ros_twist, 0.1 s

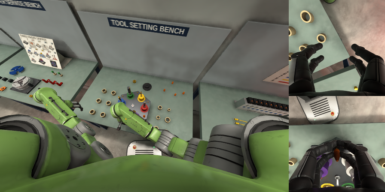R 299 143 104, 0 0 -100, 25 97 0, 0, tips 18 -5 143, 18 5 142, -18 13 146, -18 -14 146. L 360 535 161, 0 0 -100, -71 71 0, 71, tips 18 43 146, 18 -43 147, -18 -43 147, -18 43 147. Base. Head 0 60. Camera 98 2 864, 50 0 -87, 0 -100 0

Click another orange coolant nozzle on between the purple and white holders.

right_twist: {linear: {x: 0.001, y: 0.000, z: 0.030}, angular: {x: 0.00, y: 0.00, z: 0.00}}
right_gripper: {position: 0.000}
right_thumb: {thumb_x: 0.000, thumb_y: 0.000, thumb_z: 0.000}
right_index: {index_x: 0.000, index_y: 0.000, index_z: 0.000}
right_middle: {middle_x: 0.000, middle_y: 0.000, middle_z: 0.000}
right_ring: {ring_x: 0.000, ring_y: 0.000, ring_z: 0.000}
left_twist: {linear: {x: 0.003, y: 0.002, z: -0.003}, angular: {x: 0.00, y: 0.00, z: 0.00}}
left_gripper: {position: 0.071}
left_thumb: {thumb_x: 0.000, thumb_y: 0.000, thumb_z: 0.000}
left_index: {index_x: 0.000, index_y: 0.000, index_z: 0.000}
left_middle: {middle_x: 0.000, middle_y: 0.000, middle_z: 0.000}
left_ring: {ring_x: 0.000, ring_y: 0.000, ring_z: 0.000}
cmd_vel: {linear: {x: 0.000, y: 0.000}, angular: {z: 0.00}}
head: {pan: 0.00, tilt: 0.00}
